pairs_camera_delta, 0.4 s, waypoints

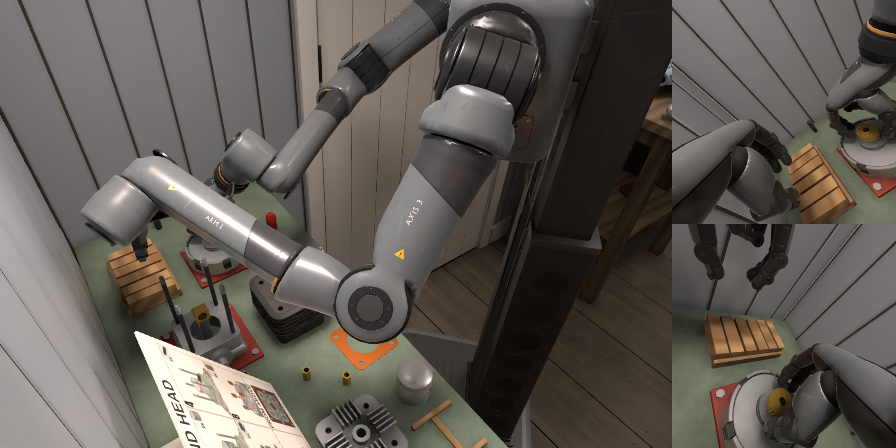R -252 15 991, 2 75 66, -95 -20 25, 44, tips 17 17 124, 26 77 125, 6 77 124, -13 40 67. L -345 36 849, -8 65 76, 56 66 -50, 30, tips 17 -24 123, 26 -70 125, 6 -70 124, -13 -40 67. Base. Camera 743, -2 -75 -66

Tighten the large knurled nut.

R: position x=+0 y=-1 z=+0 rotation rx=-0.4 ry=-21.1 rz=-18.5 thumb thumb_x=+0 thumb_y=+0 thumb_z=+0 index index_x=+0 index_y=+0 index_z=+0 middle middle_x=+0 middle_y=+0 middle_z=+0 ring ring_x=+0 ring_y=+0 ring_z=+0 | L: position x=+0 y=+0 z=+0 grip=+1 thumb thumb_x=+0 thumb_y=+0 thumb_z=+0 index index_x=+0 index_y=+0 index_z=+0 middle middle_x=+0 middle_y=+0 middle_z=+0 ring ring_x=+0 ring_y=+0 ring_z=+0 | base forward=+0 left=+0 turn_left=+0.0
